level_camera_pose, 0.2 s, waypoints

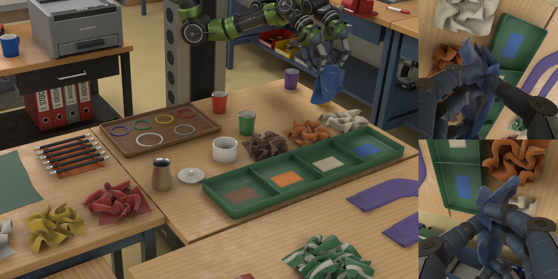R 387 757 1790, 30 91 -28, -53 40 75, 0, tips 0 -9 145, 12 4 146, -12 4 147. L 467 759 1838, 15 92 -36, 68 -37 -64, 0, tips 0 3 144, 12 -14 144, -12 -9 147. Base. Camera 1003, 1 50 86, 100 -1 0
R597689697530591472447540575000t500500500i500500500m500500500 L617690710515592464568463436000t500500500i500500500m500500500 B500500500

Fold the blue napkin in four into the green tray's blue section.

R605687689532590470448544573000t500516492i500489495m500486493 L625687701519589458569457442000t500487494i500504499m500516493 B499500499
